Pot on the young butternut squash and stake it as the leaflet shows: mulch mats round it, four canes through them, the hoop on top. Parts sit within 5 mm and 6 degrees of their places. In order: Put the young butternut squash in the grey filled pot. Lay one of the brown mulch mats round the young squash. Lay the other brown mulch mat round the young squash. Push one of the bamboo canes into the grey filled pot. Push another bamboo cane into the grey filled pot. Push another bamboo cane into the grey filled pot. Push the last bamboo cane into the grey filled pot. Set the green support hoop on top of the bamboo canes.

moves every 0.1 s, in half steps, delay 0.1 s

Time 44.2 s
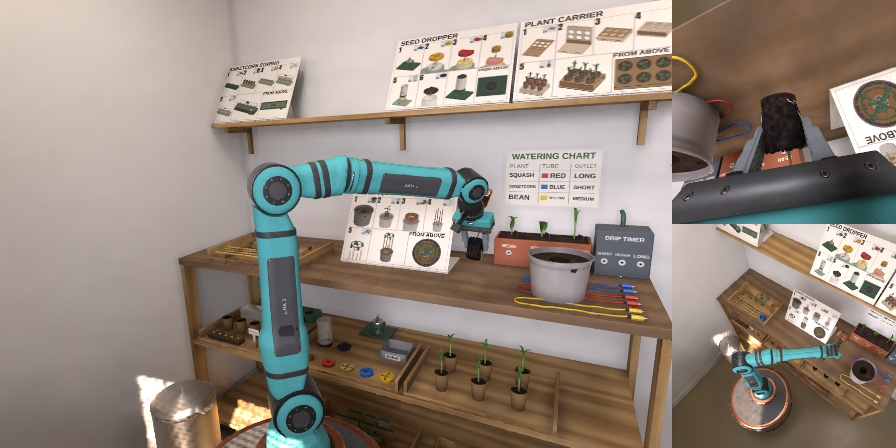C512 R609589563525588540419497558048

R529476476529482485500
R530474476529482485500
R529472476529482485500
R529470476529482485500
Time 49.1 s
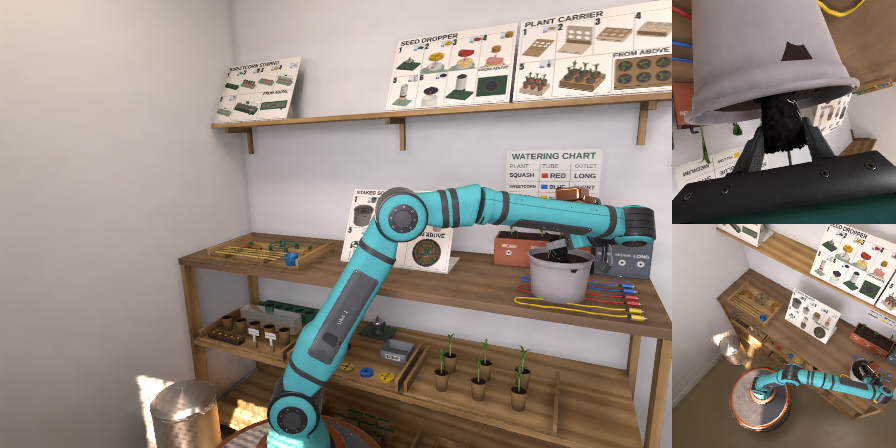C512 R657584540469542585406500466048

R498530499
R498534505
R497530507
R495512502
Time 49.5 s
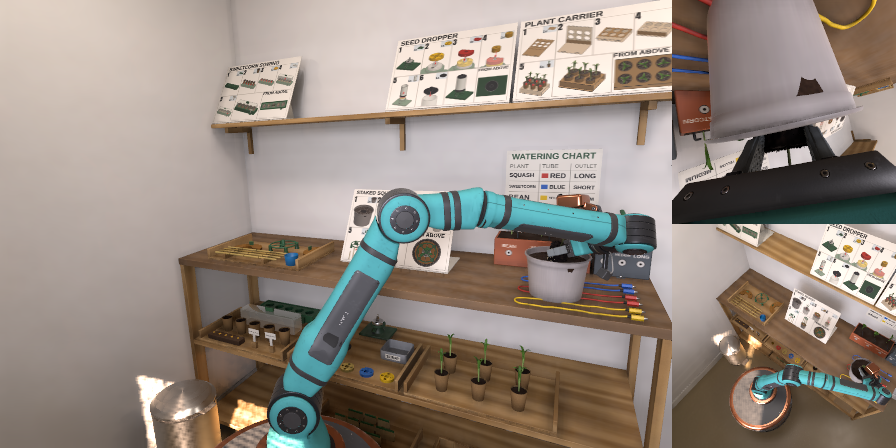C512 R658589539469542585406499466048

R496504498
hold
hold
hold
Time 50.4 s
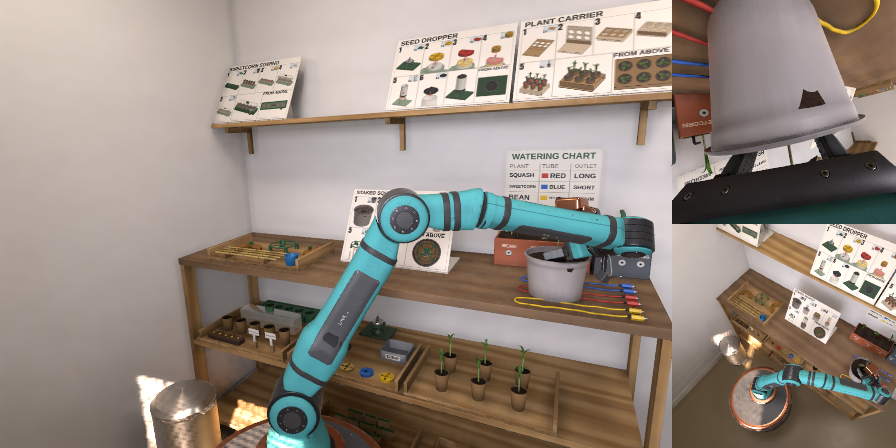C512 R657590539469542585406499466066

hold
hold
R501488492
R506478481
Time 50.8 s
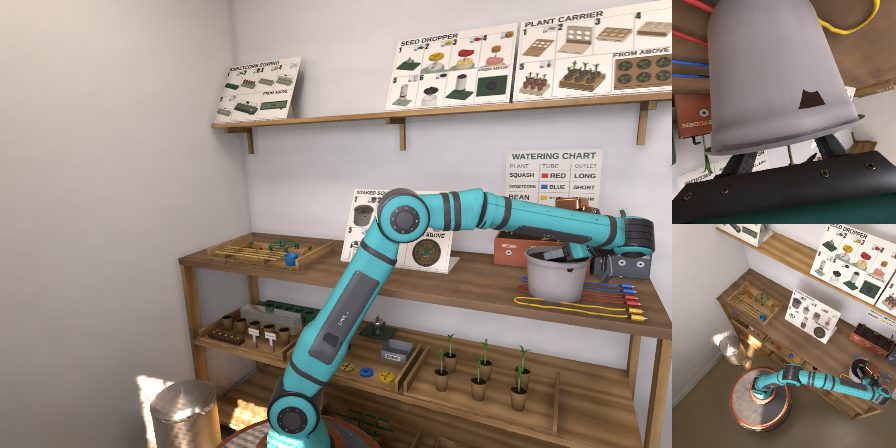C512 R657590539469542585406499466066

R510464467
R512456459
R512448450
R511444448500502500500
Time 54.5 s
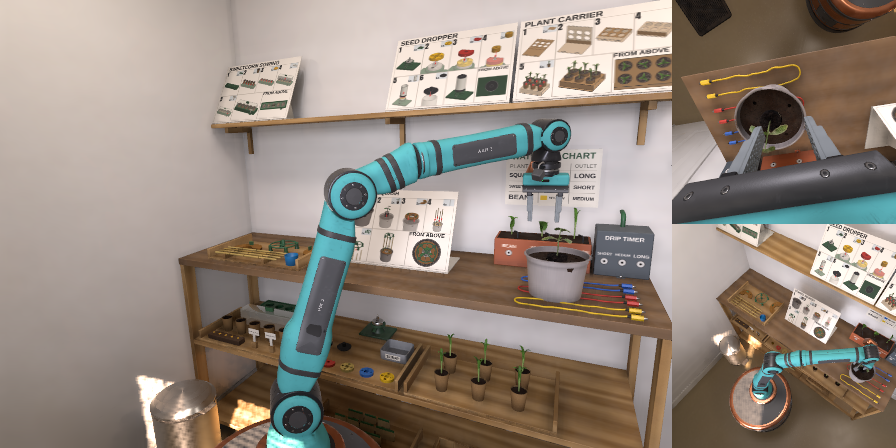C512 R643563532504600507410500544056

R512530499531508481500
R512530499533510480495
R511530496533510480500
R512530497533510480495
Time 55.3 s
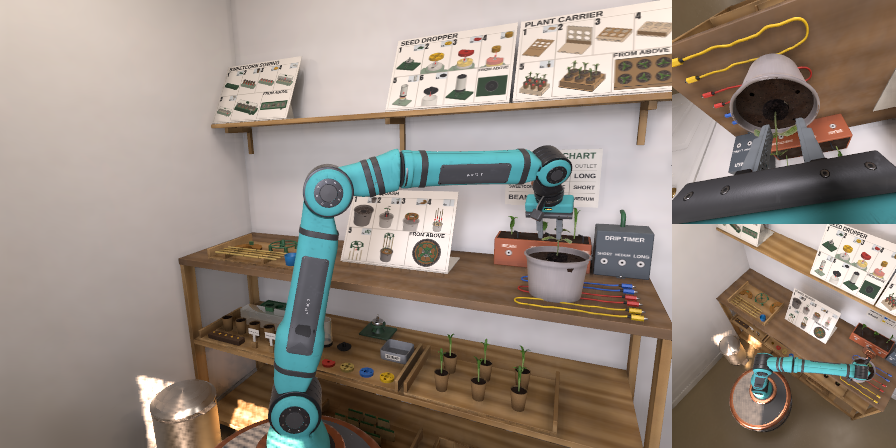C512 R649575532528586541416502554034

R513528495533508480500
R513526495531510481495
R509522495528508482500
R506516496522506486494
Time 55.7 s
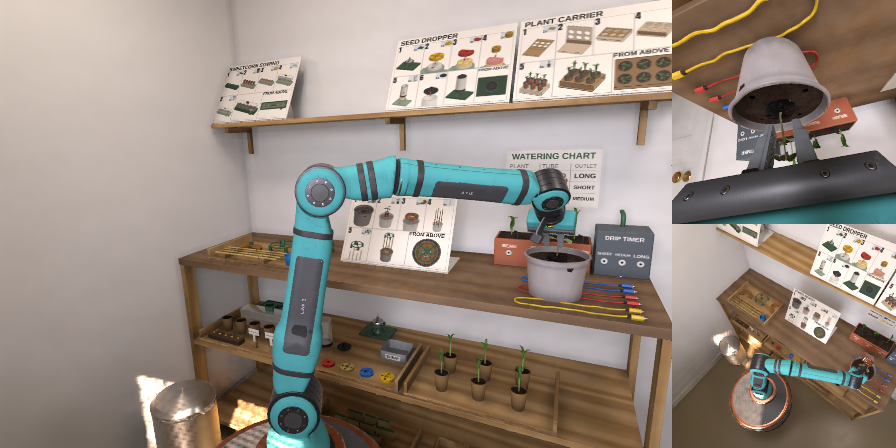C512 R652581531540573555419501558024

R505512498518504489500
R503506497
hold
hold
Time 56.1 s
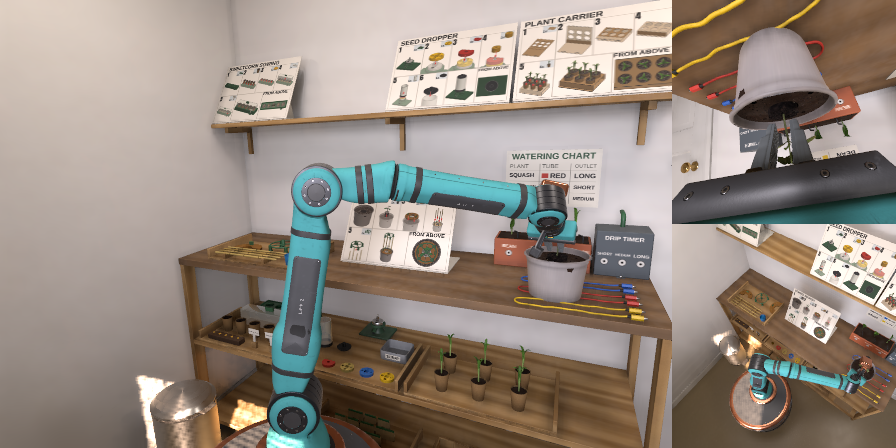C512 R653583531546565561420500560018

hold
R500498504
R503502508
R508506512
R509508515
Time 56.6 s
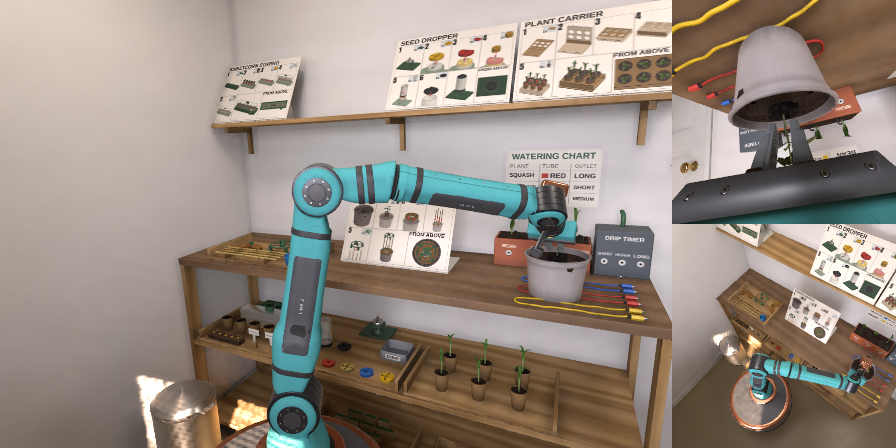C512 R653584532546565561420500560018

R511508518
R512510521
R514512522
R515514520
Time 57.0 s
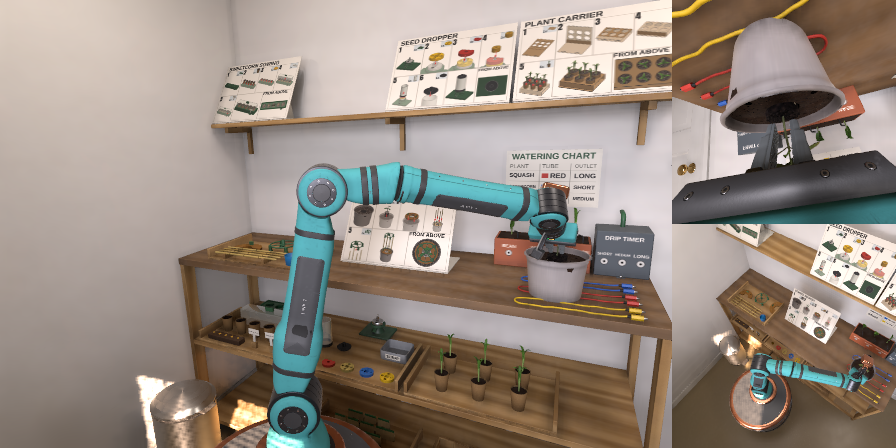C512 R656586535546565561420500560018

R512516517
R508516510
R502514505
R498512504
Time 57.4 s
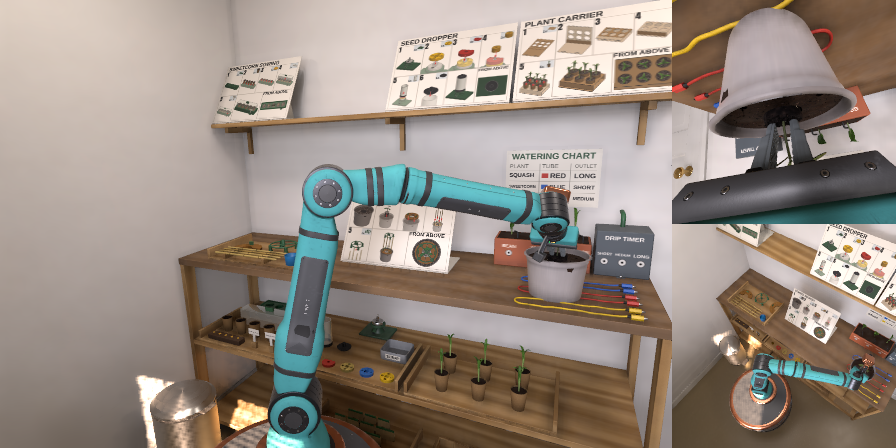C512 R658588538546564561420500560018

hold
R499512502
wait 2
R493496490
R486480483
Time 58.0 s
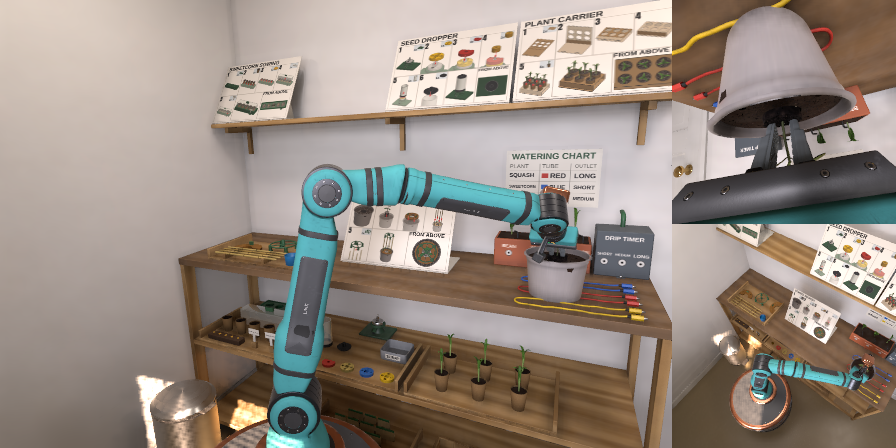C512 R658589538547564561420500560018

R469458477
R451440478497500503500
R432436480493500506500
R422444489490498508500
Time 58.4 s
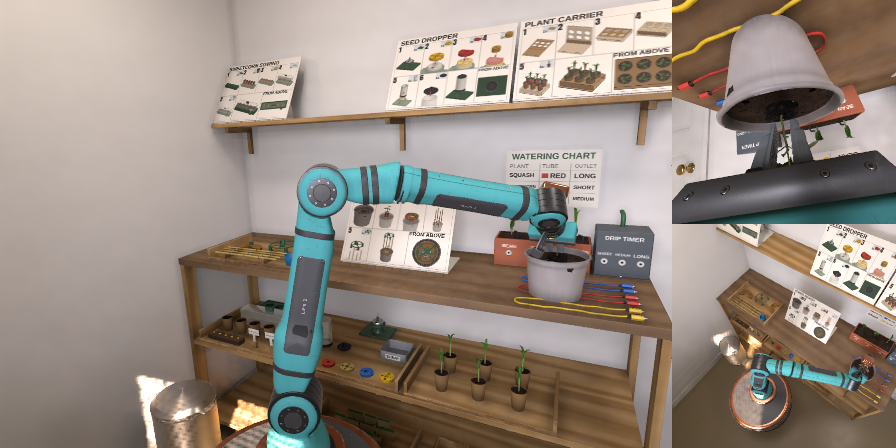C512 R654584535546565561420500560018

R404456503487498509500
R389466518484496510500
R379474529482496511500
R379480535482496511500
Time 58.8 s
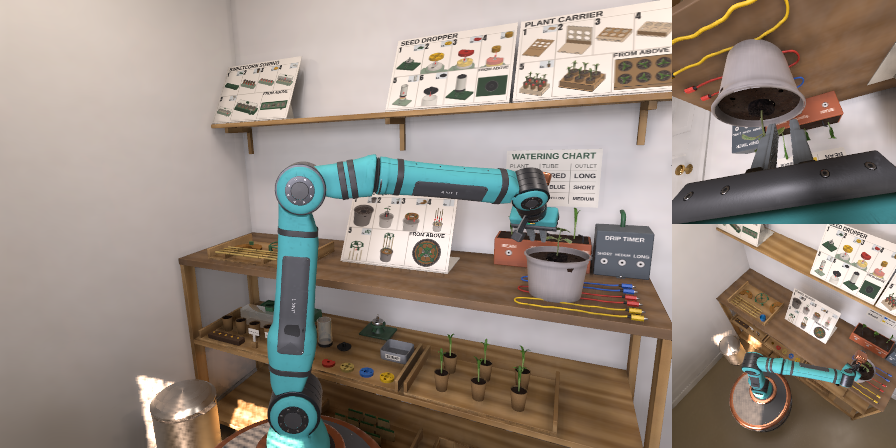C512 R639576535542571557420500560018

R381488540483496512500
R379494544486496511500
R385500551487498509500
R389502557490498508500
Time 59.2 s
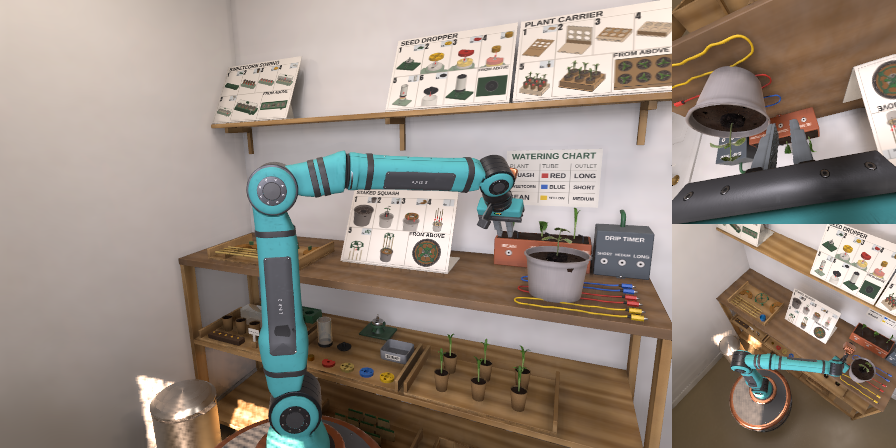C512 R618573542536579550418500558018

R397502563490498508500
R398502566490498508500
R396502569490498508500
R393502570490498507500
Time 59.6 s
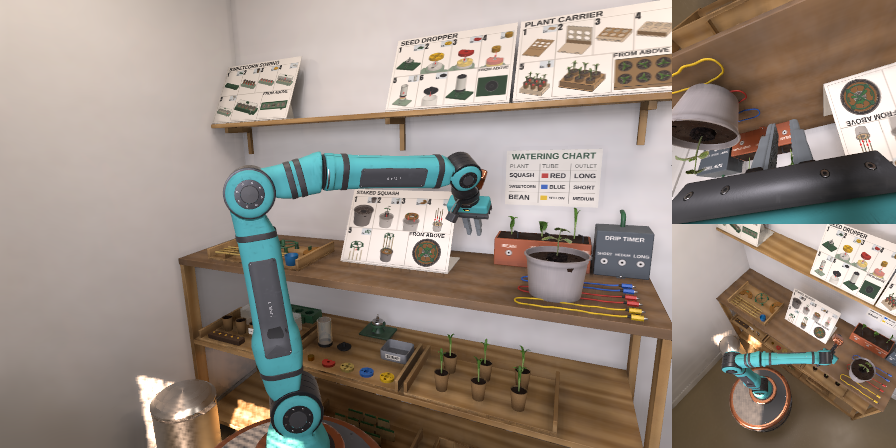C512 R600574552531584544418500557018

R394500568490496507500
R393504566490496507500
R391504565490496507500
R390506564490498507500
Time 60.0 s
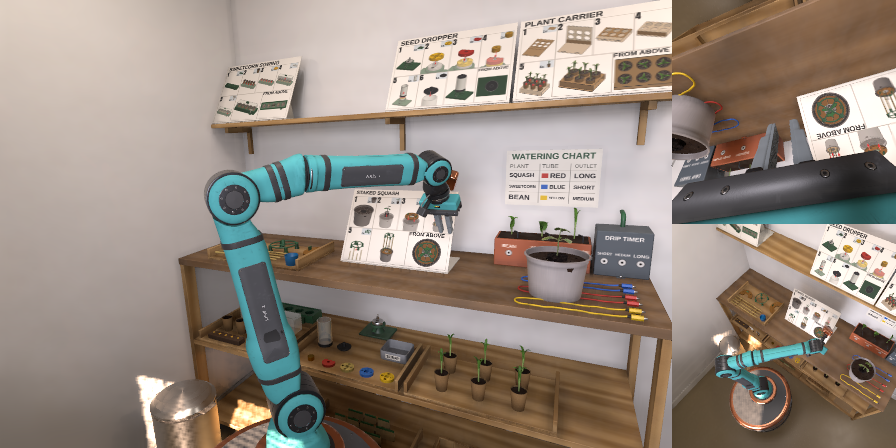C512 R582575565527588539417501556018

R390506562492498507500
R394506560491498509504
R398506561491498509500
R399504564490498508500
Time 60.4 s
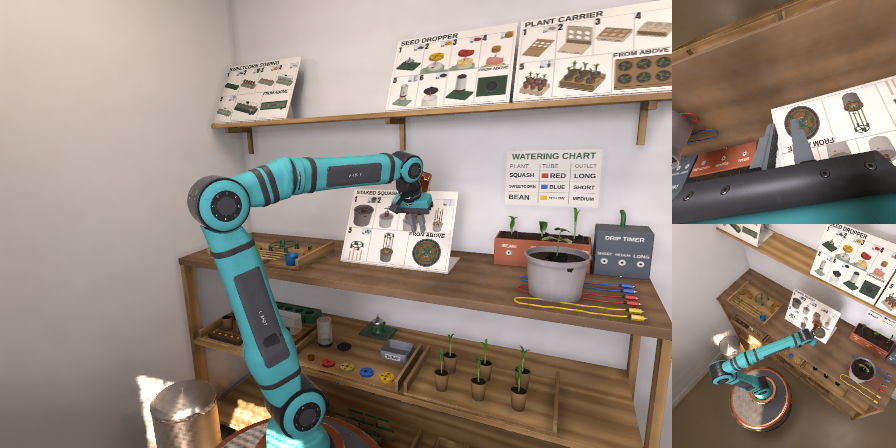C512 R563577576523591534417501555022

R397504567490498507500
R393506566490498507500
R394506568492498507500
R394506568491496509505
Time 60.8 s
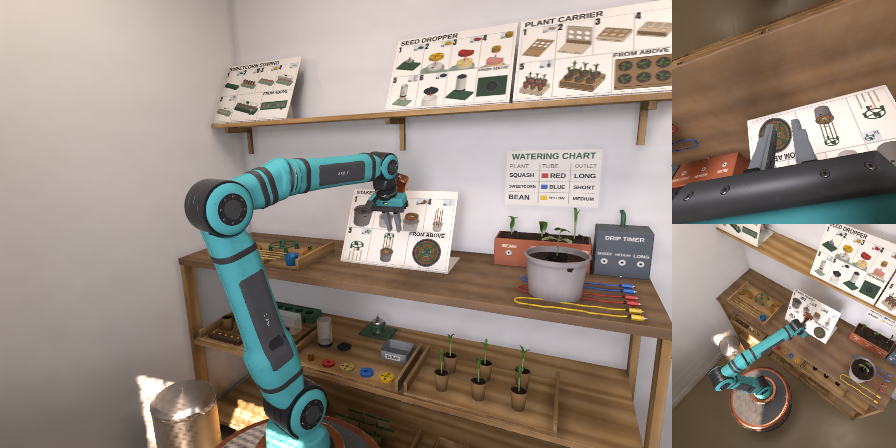C512 R545578587520594527416502554022

R394506568491496509500
R394508564491496509500
R395508562491498509500
R395506562490498508500
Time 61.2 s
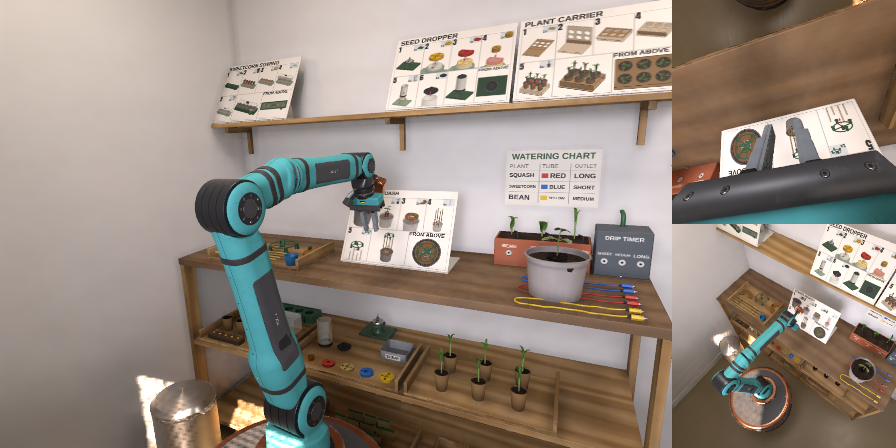C512 R527580599515596522415501553027

R396504565490498508500
R396502565490498508507
R394504564491498509500
R394508564491498509500
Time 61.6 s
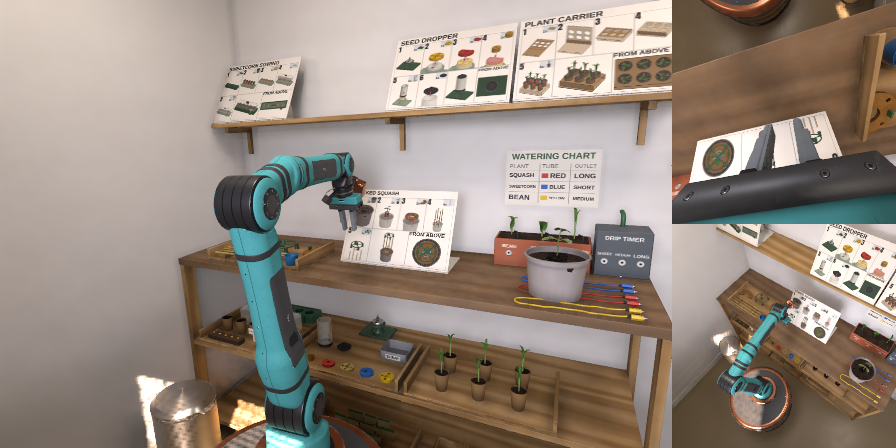C512 R509581610511598516415501552028

R394512564491498509500
R399512568490498508500
R408512577491498509500
R417516587492498507500
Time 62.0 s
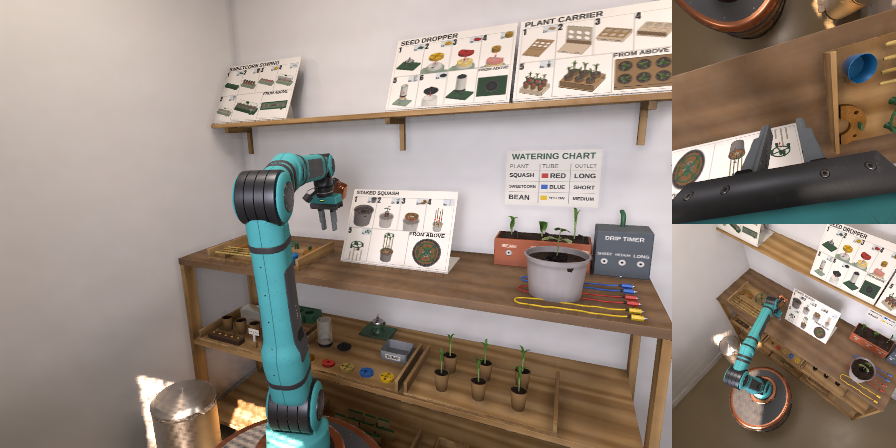C512 R491582621507599510414501551034

R431522594492498507500
R440530598493498506500
R456538603
R466542605496498505500
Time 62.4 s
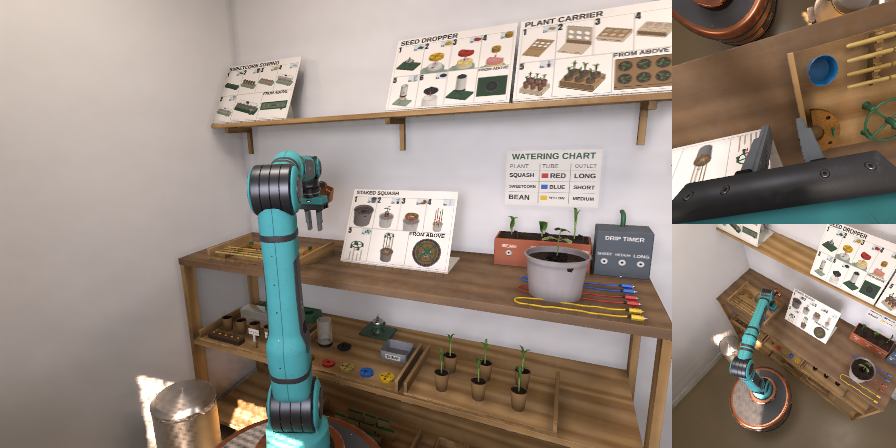C512 R478586637504600505414501550034

R474546605
R479544605496498505500
R481542599
R485538592497500503500
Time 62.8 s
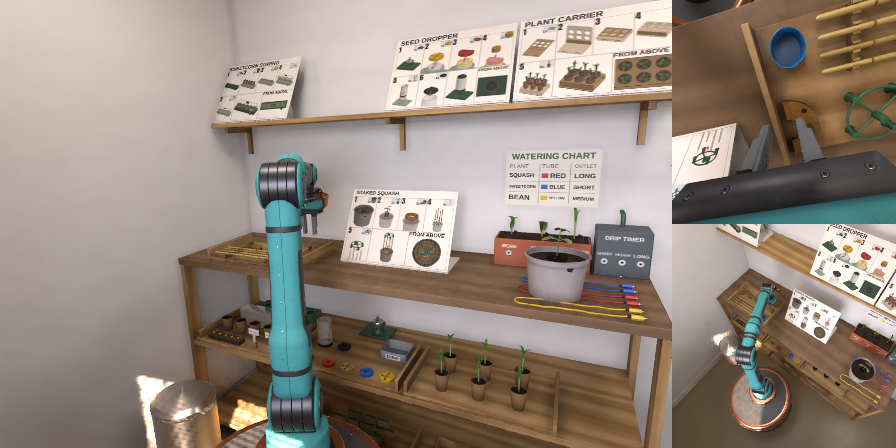C512 R472594656502600502413500549034

R486532575
R489524559499500502500
R494512532
R498504514
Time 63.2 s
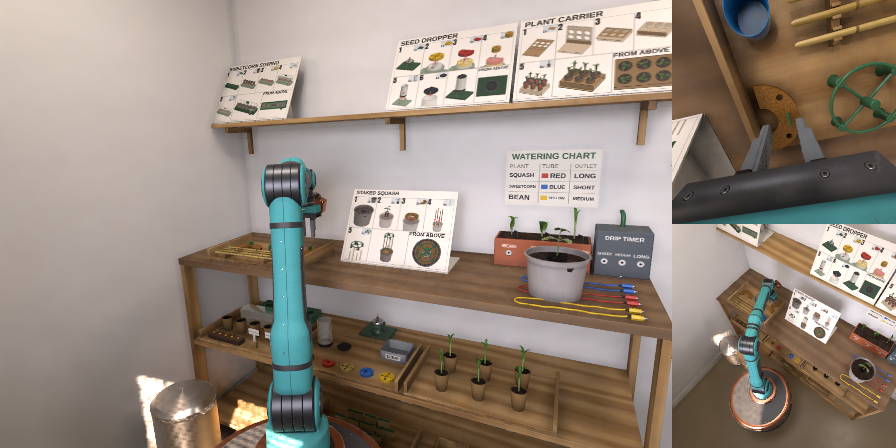C512 R470601671501600500413501549034

hold
hold
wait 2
R502498496
R504496495
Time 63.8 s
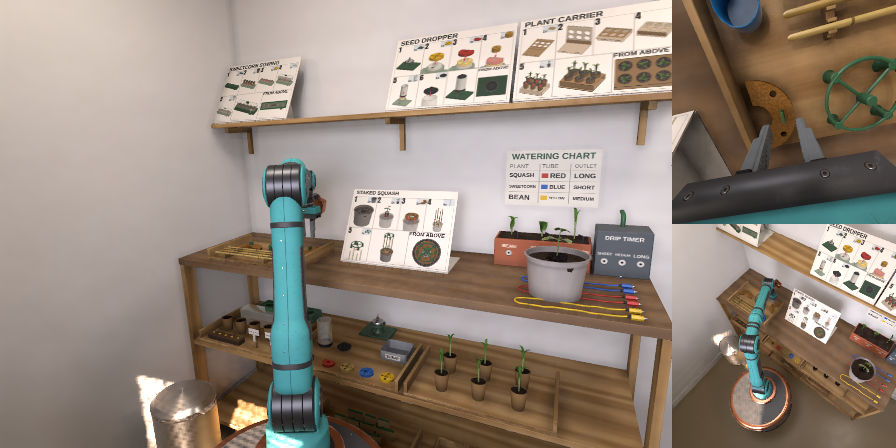C512 R470602673500600500413500549034

hold
hold
hold
R501504498499500502500
R502512496497500501495
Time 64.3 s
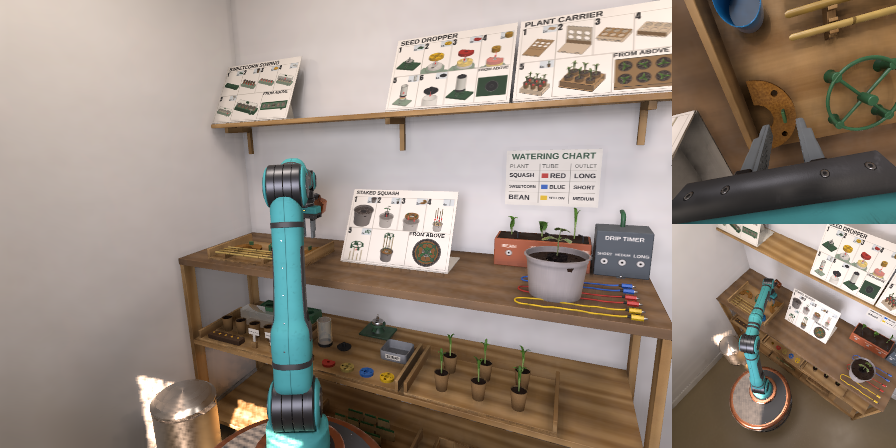C512 R470601672500600500413500549034

R503522499497500503500
R503526499495500502500
R504532500494500504500
R506536501494500504493
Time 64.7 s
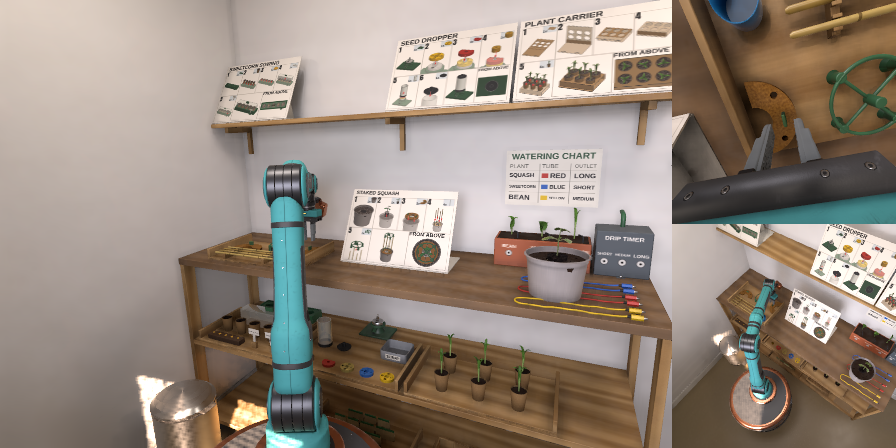C512 R470606673499600498413500549029

R506536501494500504500
R506534501494500504500
R504528500
R503522499497500503500
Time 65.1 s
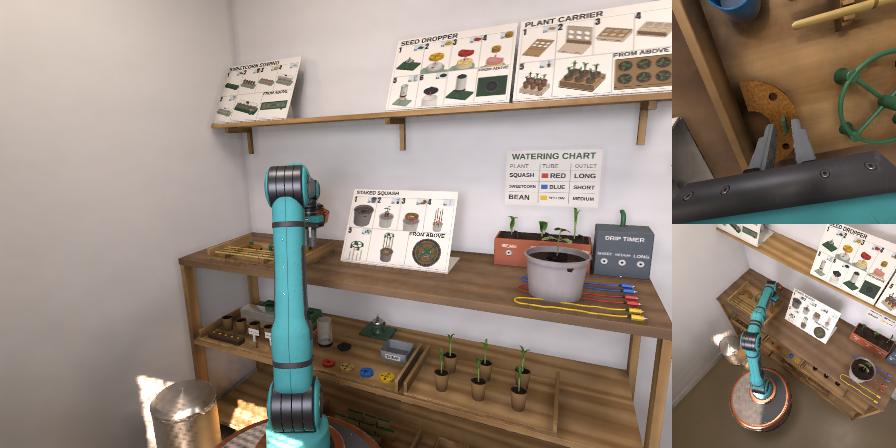C512 R471612673497600494413500549022

R501512498
R501502498499500502503
R501498498
R501496498500500500495
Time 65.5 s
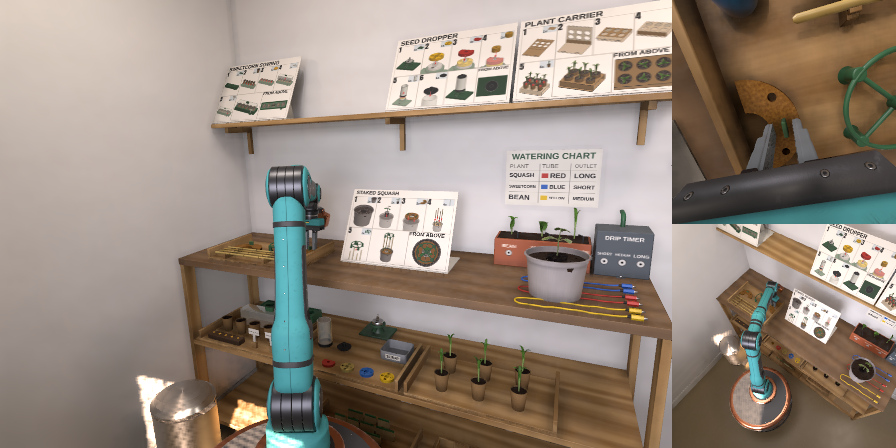C512 R471615673495600493413500549025

hold
hold
hold
R502496496500500500494
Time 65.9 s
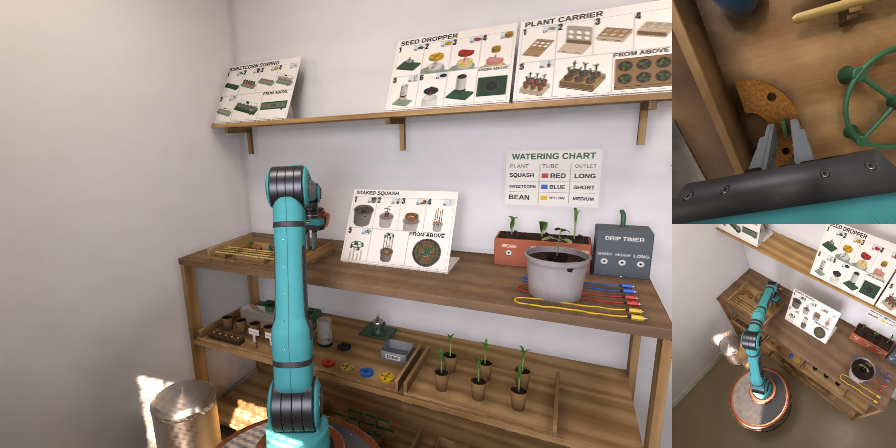C512 R471615673496600492413500549020

hold
R501498498500500500495
R501498498
R501498498500500500497
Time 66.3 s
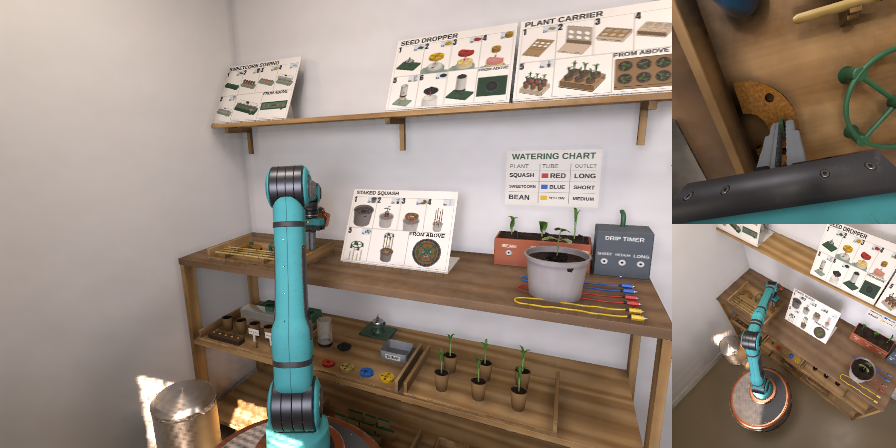C512 R471615673496600492413500549008

hold
hold
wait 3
R502486496
R501474494
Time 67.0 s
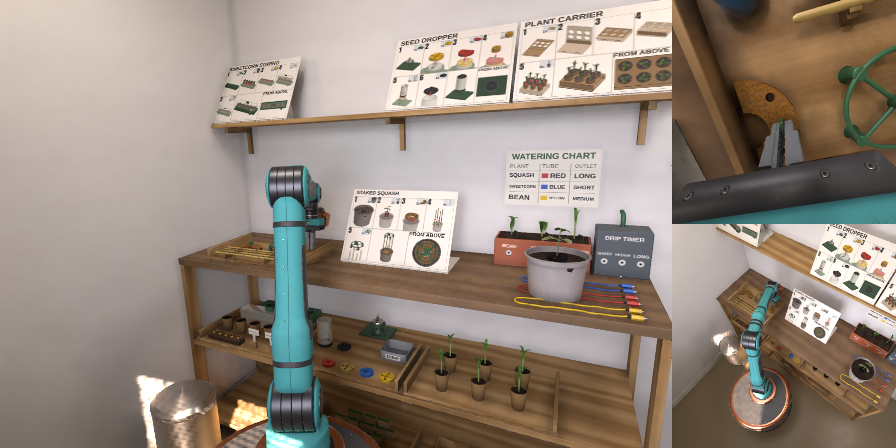C512 R471615673496600492413500549005

R498460495
R494452495
R493444497
R495442496
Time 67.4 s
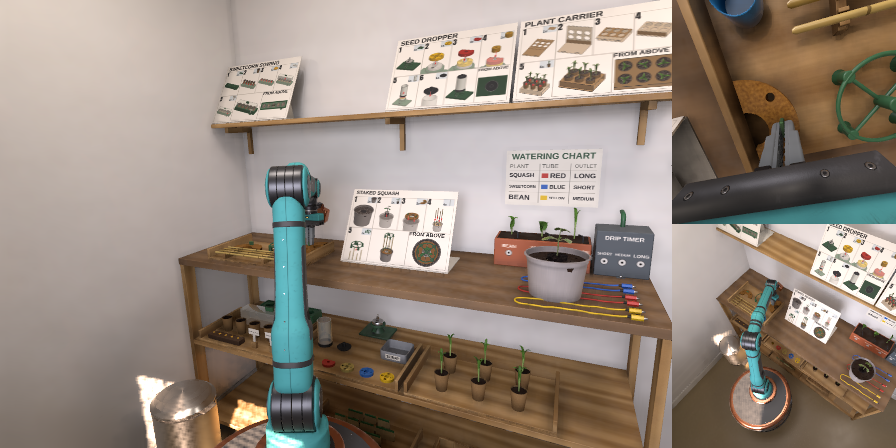C512 R471608673496600492413500549005

R497448497
R497458497
R497474497
hold
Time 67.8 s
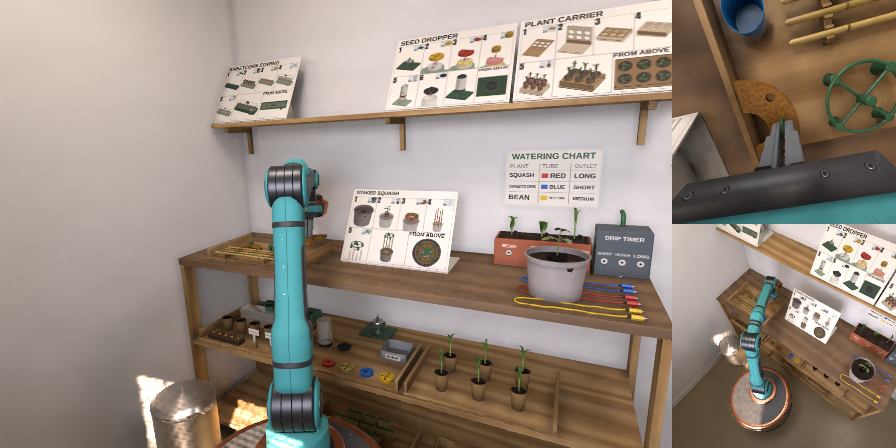C512 R470600673496600492413500549005

hold
R501498498
hold
R500496496
R499490482
R497482463
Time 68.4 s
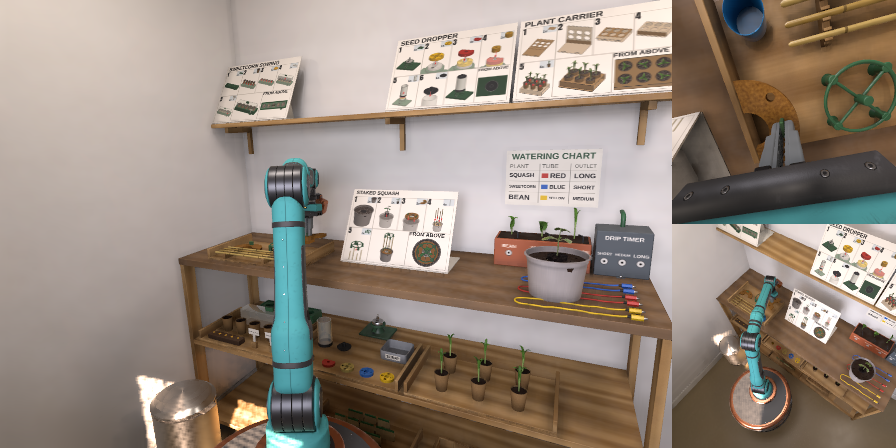C512 R470600673496600492413500549005

R493474442
R492470426
R490464416
R490458410
